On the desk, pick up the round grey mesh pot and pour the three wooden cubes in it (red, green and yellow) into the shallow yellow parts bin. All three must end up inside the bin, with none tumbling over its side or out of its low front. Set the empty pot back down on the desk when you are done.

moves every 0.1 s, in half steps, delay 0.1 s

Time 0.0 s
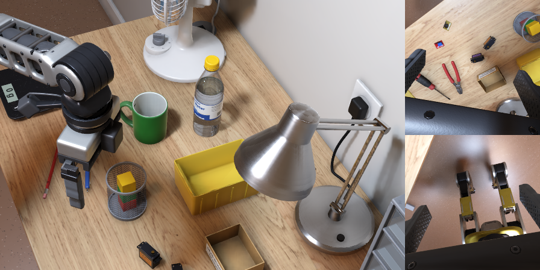C549 R440704323500600500467500406110e411682266 L468709411500600500533500594110e412675452

hold
L501506514497504496500
L500518537492510493500
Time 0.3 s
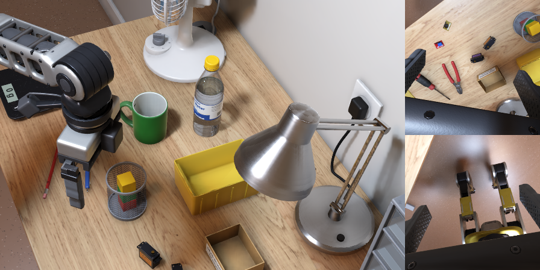C549 R440704323500600500467500406110e411682266 L468710412501600500534500594110e412676453

L502530558488514489500e471558548
L502538572487516486500e459566550
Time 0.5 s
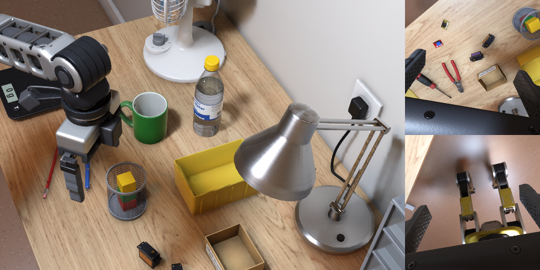C549 R440704323500600500467500406110e411682266 L468712417504600496538502593110e411680456

L501538573485518485500e461580549
L503538570487520486500e461568538
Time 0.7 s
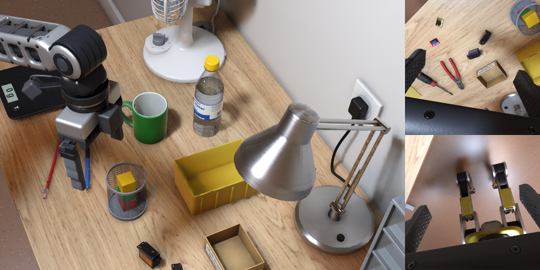C549 R440704323500600500467500406110e411682266 L468717427510599488545506589110e404692464

L503538565489518487500e452542524
L501540569487518486500e440528517
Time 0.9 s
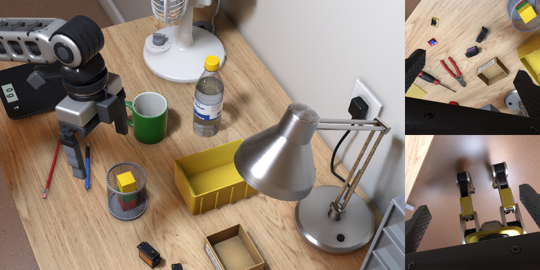C549 R440704323500600500467500406110e411682266 L469721434514597483552508585110e399697467

L500544578486520483500
L503550582485522482500
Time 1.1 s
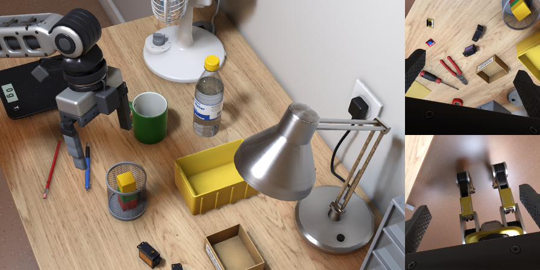C549 R440704323500600500467500406110e411682266 L469726442519595476559509580110e392700469

L502552579482522483500
L502556574483522481500
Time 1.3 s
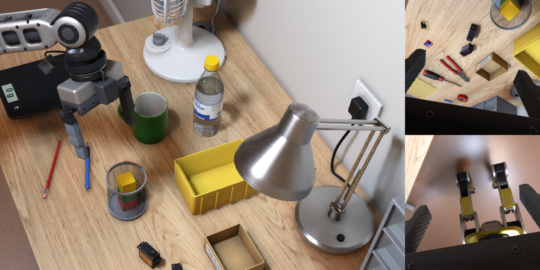C549 R440704323500600500467500406110e411682266 L469732451523592467566510574110e388702469

L503558570483524481500
L503558561483524481500
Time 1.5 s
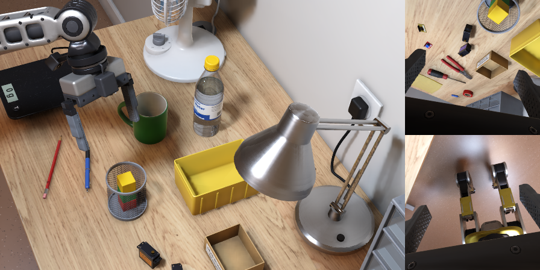C549 R440704323500600500467500406110e411682266 L469737457525588461572510569110e386704470

L505558553483524481500
L505558541483524481500
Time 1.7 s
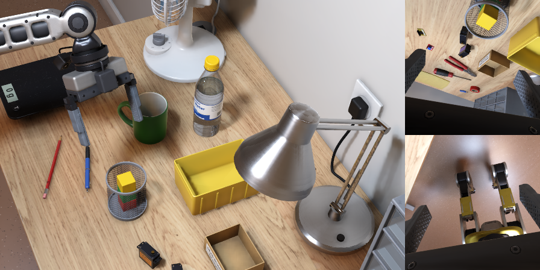C549 R440704323500600500467500406110e411682266 L470743463528583452578509561110e386707470

L505560532483524481500
L506562519484524480500
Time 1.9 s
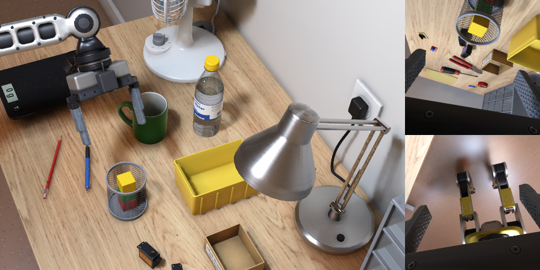C549 R440704323500600500467500406110e411682266 L470750468528578444584508553110e388711471

L506562506484524480500
L505554498486520483500
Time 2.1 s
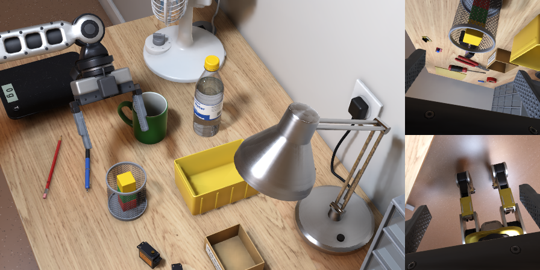C549 R440704323500600500467500406110e411682266 L471758469529570434591503542110e392715471

L504540493490514490500
L502522492494508494500
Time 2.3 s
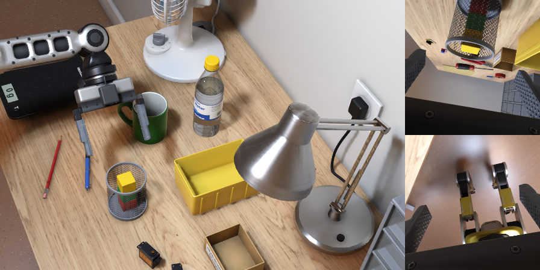C549 R440704323500600500467500406110e411682266 L471762469528566430593501538110e394716471

L502508496497504496500
hold
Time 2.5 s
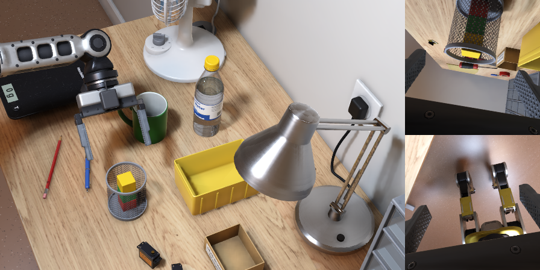C549 R440704323500600500467500406110e411682266 L472764468527564428594500535110e396717471

L500500500
hold
L504514489
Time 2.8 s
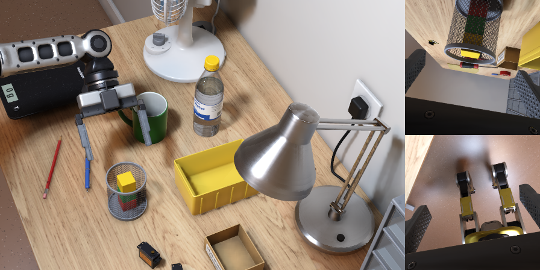C549 R440704323500600500467500406110e411682266 L472764468527564428594500535110e396717471

L508534473
L513548459
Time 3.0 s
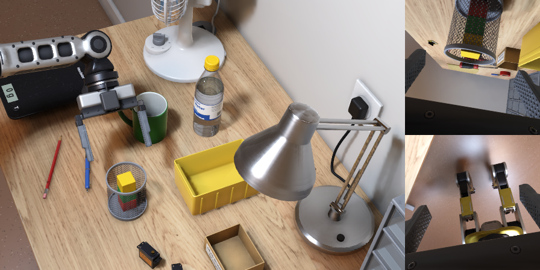C549 R440704323500600500467500406110e411682266 L472766466527564428594500535110e396718471

L514554453501500503500
L512550457
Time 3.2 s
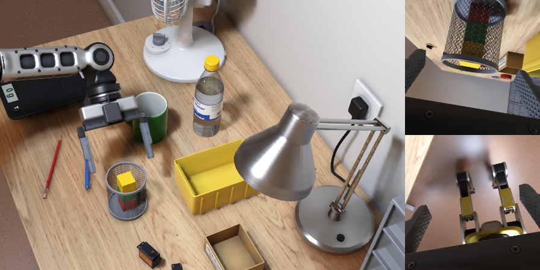C549 R440704323500600500467500406110e411682266 L474770463527564428594500535110e396718471

L510544465
L509532475
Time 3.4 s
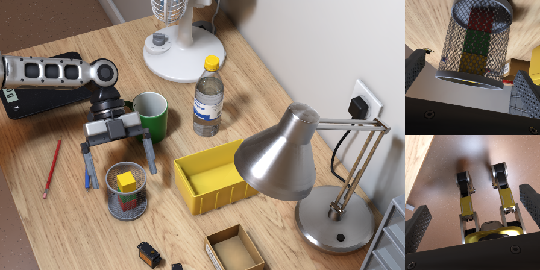C549 R440704323500600500467500406110e411682266 L475777457526565428594501535110e398718471

L506518485
L502508492
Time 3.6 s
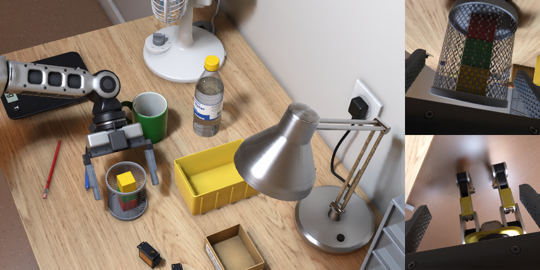C549 R440704323500600500467500406110e411682266 L476780455527564428594501535110e398719471

hold
hold
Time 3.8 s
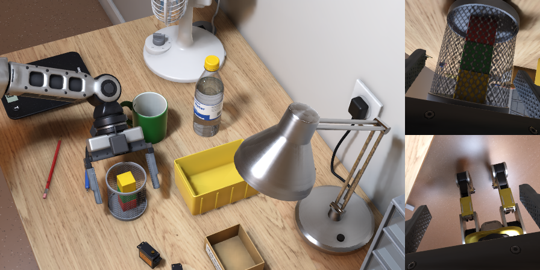C549 R440704323500600500467500406110e411682266 L476781454527565428594501535110e399719471

L500500500500498500460
L500500500500498500460
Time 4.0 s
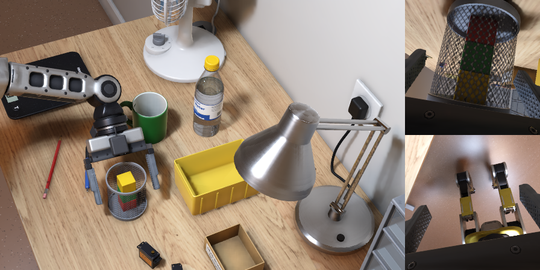C549 R440704323500600500467500406110e411682266 L476781454526565428594501535110e399719471

L499500502500500500467
hold
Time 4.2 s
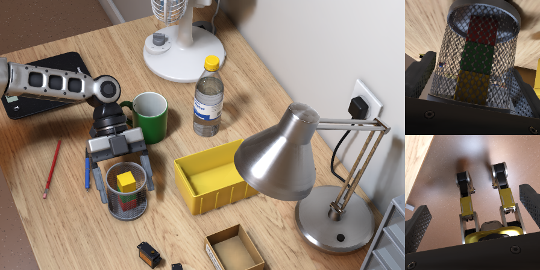C549 R440704323500600500467500406110e411682266 L477781454527565429593501536079e398719471

hold
hold
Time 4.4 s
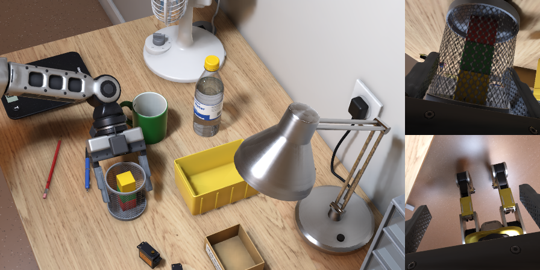C549 R440704323500600500467500406110e411682266 L476781454527565429593501536079e399719471

L500486500
L500468500501500498500
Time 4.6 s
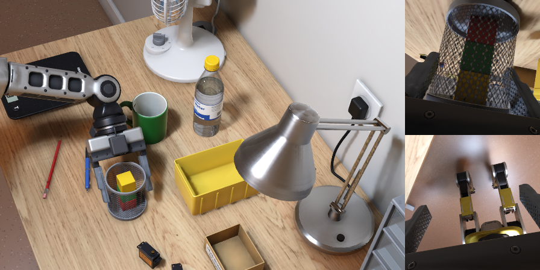C549 R440704323500600500467500406110e411682266 L476781454527565429593501536079e399719471

L501444503512504495500
L501428503521506491500
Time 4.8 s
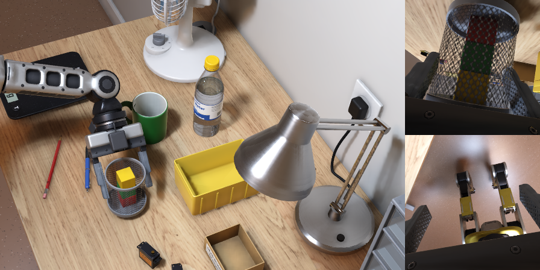C549 R440704323500600500467500406110e411682266 L477774454527567431594498535079e396717471

L502426505527506488500
L503434506530508487500
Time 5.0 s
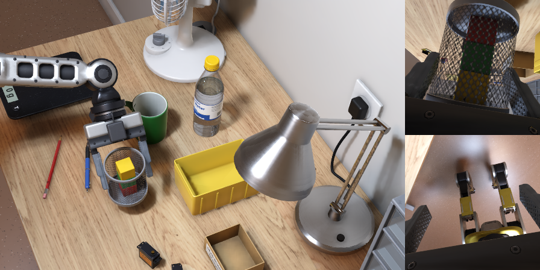C549 R440704323500600500467500406110e411682266 L477766455529573438594490532079e392716471

L513446509532508488500
L522456514532508488500
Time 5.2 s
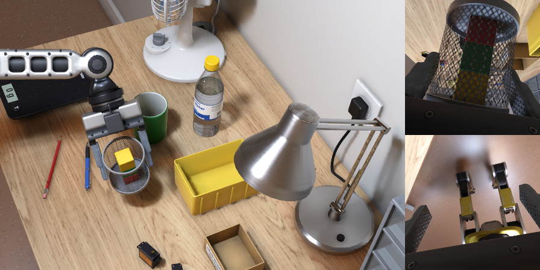C549 R440704323500600500467500406110e411682266 L477761455530577444595484528079e391715471

L531468519530508487500
L539478521530508487500
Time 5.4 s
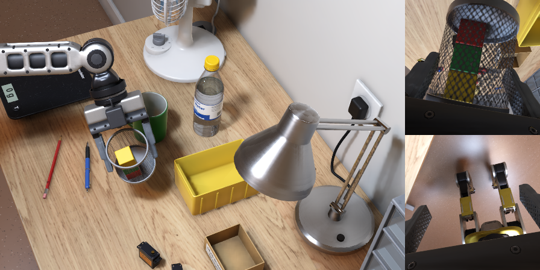C549 R440704323500600500467500406110e411682266 L480757457532582453594476523079e391714471

L547490526533508486500
L553498529533508486500
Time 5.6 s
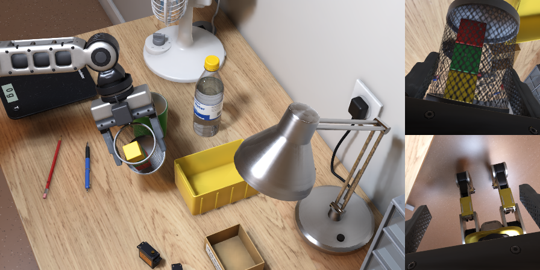C549 R440704323500600500467500406110e411682266 L486755461536586464593468515079e395714471

L559504530530508487500
L562506532531506485500
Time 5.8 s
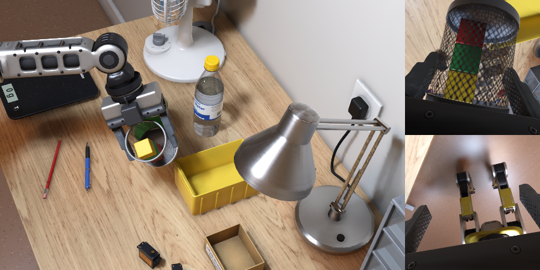C549 R440704323500600500467500406110e411682266 L491755463538588471592463510079e397714471

L565508531533506486500
L563508530533508486500
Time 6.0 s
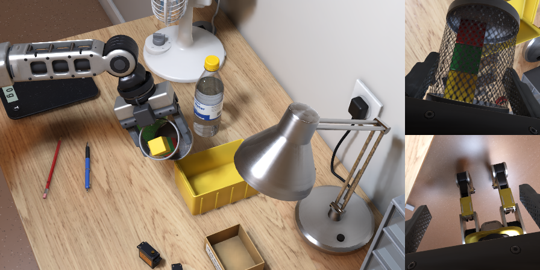C549 R440704323500600500467500406110e411682266 L498756467542589481591458503079e402714470

L556508526529506489500
L547506523524504490500
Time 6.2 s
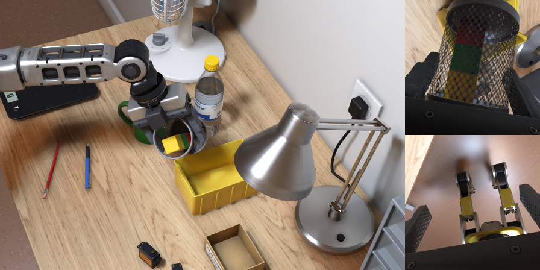C549 R440704323500600500467500406110e411682266 L505757470546588490589454494079e407715469

L527504513513502493500
hold
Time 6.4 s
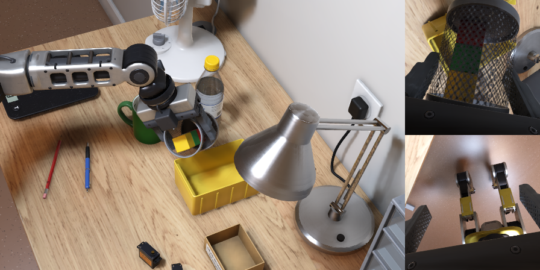C549 R440704323500600500467500406110e411682266 L509758472548587496587452489079e411717468

hold
hold
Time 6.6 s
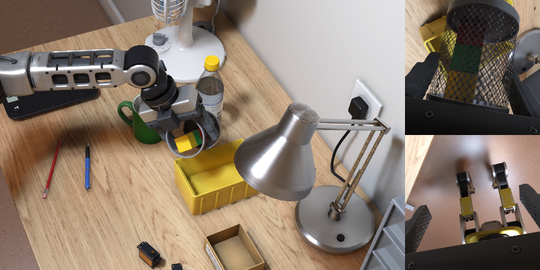C549 R440704323500600500467500406110e411682266 L509758472549587496587451489079e411717468

L518504508511504497500
L539510517521506491500
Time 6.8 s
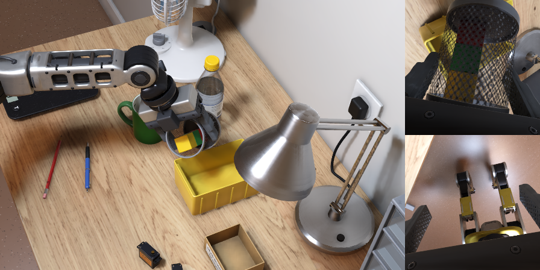C549 R440704323500600500467500406110e411682266 L511758473549587499586451487079e412717467

L552514522527506488500
L553514524533506486500
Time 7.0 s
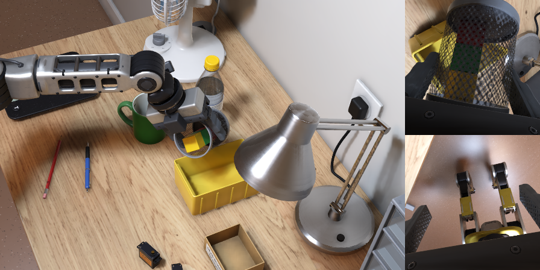C549 R440704323500600500467500406110e411682266 L515760475552585504584449482079e414717467

L548516520535508487500
L544516515535508487500
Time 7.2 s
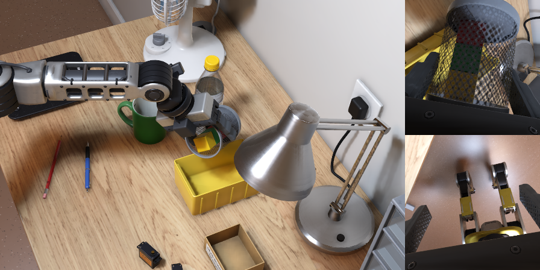C549 R440704323500600500467500406110e411682266 L521761477556582513581448473079e417719466

L535514510534508484500
L526512507534508484500
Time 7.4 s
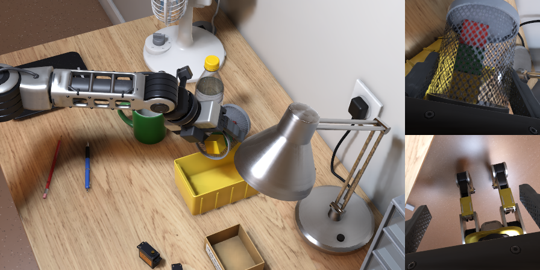C549 R440704323500600500467500406110e411682266 L526764479562575523576448461079e420720464

L511510504533508486500
L504508497533508486500
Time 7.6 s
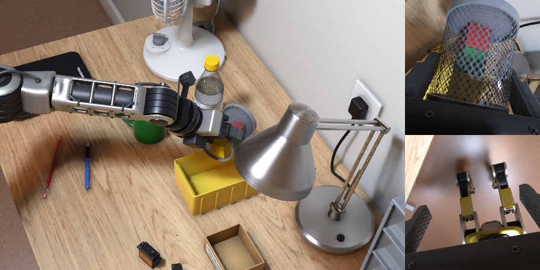C549 R440704323500600500467500406110e411682266 L528765480566570529573449455079e420720464

L498504495530506487500
L497502494526506489500
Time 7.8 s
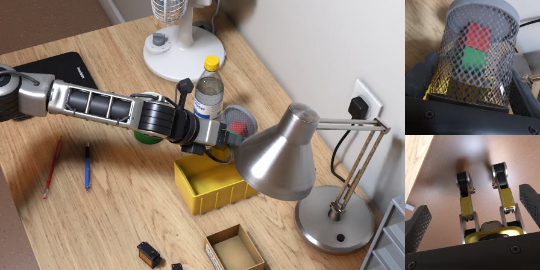C549 R440704323500600500467500406110e411682266 L528765479570562535569452446079e419720465

L497502494525506491500
L497500494524506490500
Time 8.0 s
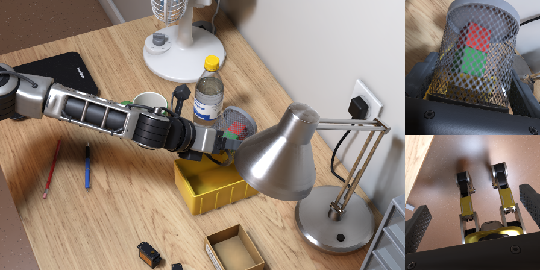C549 R440704323500600500467500406110e411682266 L528766478573556539566455440079e418720465

L495500493524506490500
L495500493523506492500
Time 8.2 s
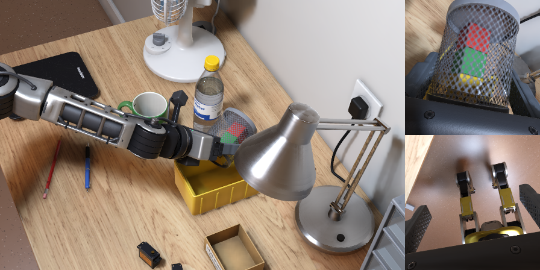C549 R440704323500600500467500406110e411682266 L527766478576550542563458435079e417720466

L497500494521504491500
L494498494521504491500
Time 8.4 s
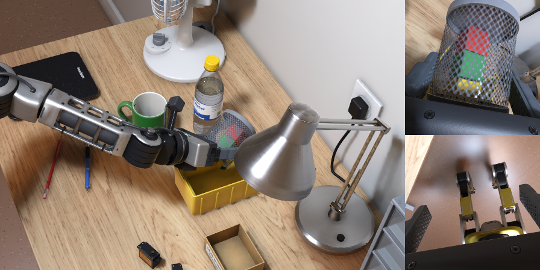C549 R440704323500600500467500406110e411682266 L527766477579542545560463429079e416720466

L495496493524506490500
L495494493524506490500
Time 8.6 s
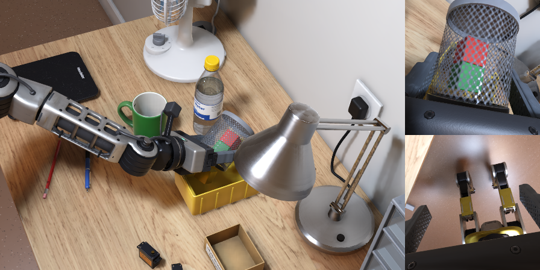C549 R440704323500600500467500406110e411682266 L526765476581535546557467425079e416720466

L495496493523506492500
L495496493521506491500
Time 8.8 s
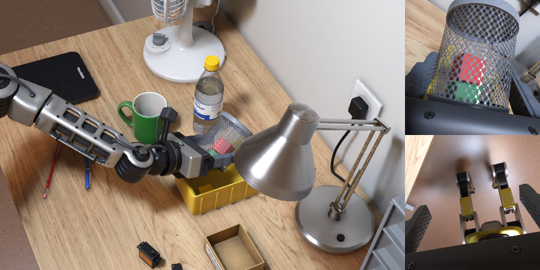C549 R440704323500600500467500406110e411682266 L526765475583528547554472421079e416720466

L494496494521504491500
L496498495517504494500
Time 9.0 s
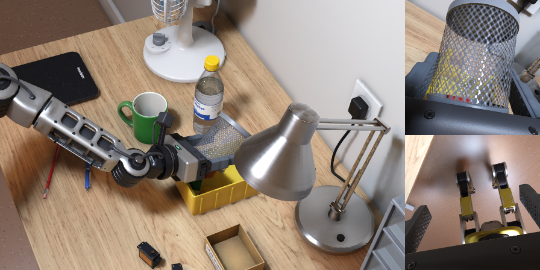C549 R440704323500600500467500406110e411682266 L525765474585522548552477418079e416720466

L499498497509502496500
hold
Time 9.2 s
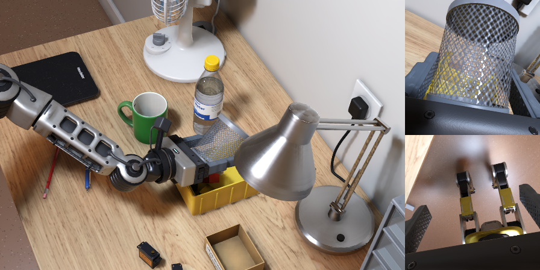C549 R440704323500600500467500406110e411682266 L525765474586518548551479417079e416721466

hold
L501500503491498504500
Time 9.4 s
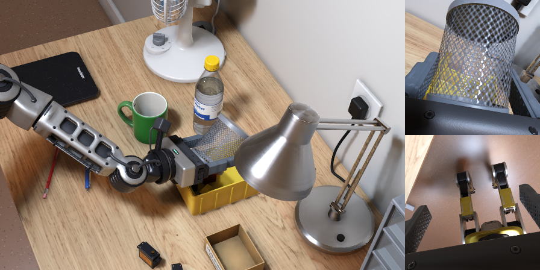C549 R440704323500600500467500406110e411682266 L525765474586518548551479417079e416721466

L504502505479496509500
L507502508471494511500
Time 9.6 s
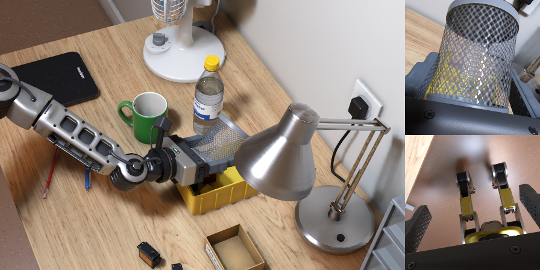C549 R440704323500600500467500406110e411682266 L525765474584525548553474419079e416720466

L508506511468492512500
L508504511468492512500
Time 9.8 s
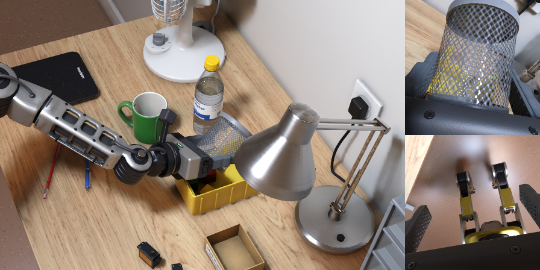C549 R440704323500600500467500406110e411682266 L526766476582534547557467424079e416720466

L507502508467492514500
L506498510467492514500
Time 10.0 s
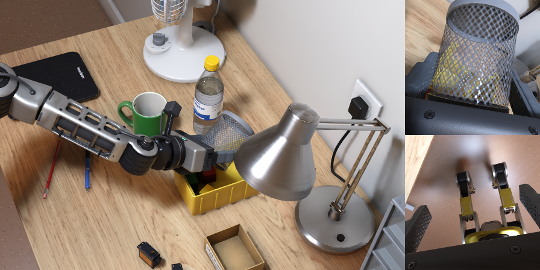C549 R440704323500600500467500406110e411682266 L527766477579542545560463429079e416720466

L506496510467492514500
L506496510468492512500
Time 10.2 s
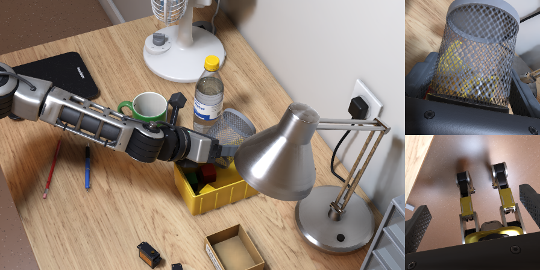C549 R440704323500600500467500406110e411682266 L527766478574554540565456438079e417720466

L502496508468492512500
L501494507467492514500
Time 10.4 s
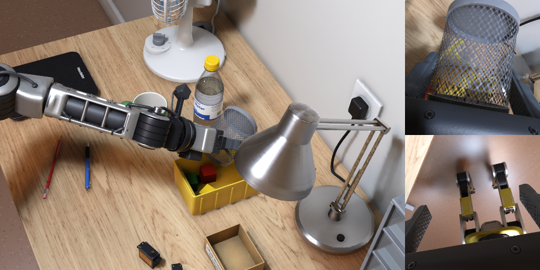C549 R440704323500600500467500406110e411682266 L528765479570562535569452446079e418720465

L496492503467492514500
L488488498467492514500
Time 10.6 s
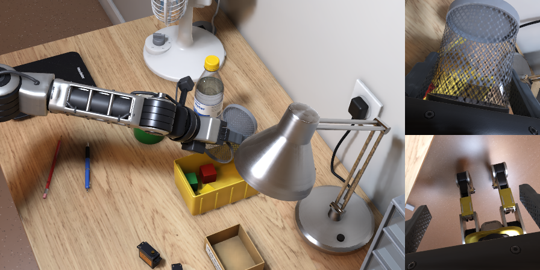C549 R440704323500600500467500406110e411682266 L528764480566569529573450454079e419720465

L479486493467492514500
L469484490466492511500
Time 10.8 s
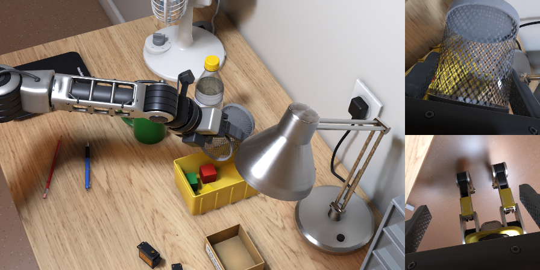C549 R440704323500600500467500406110e411682266 L525763479561576522577448463079e420720465

L459484487468492512500
L451482482467492514500
